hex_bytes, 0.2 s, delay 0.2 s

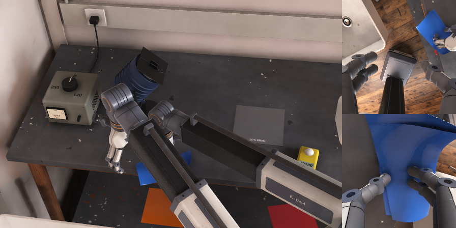R -96 1435 1127, 0 100 -1, 17 -1 -99, 27, tips 0 -23 146, 12 22 147, -12 22 146. L -192 1194 960, 0 100 0, 63 0 78, 70, tips 0 45 145, 12 -43 147, -12 -43 147. Camera 1453, -4 73 69, 100 6 0

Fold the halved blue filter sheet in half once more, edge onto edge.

7FA7F77E6800800800C1E800800800800800800800800800800800800800800800710800800800800800800800800800
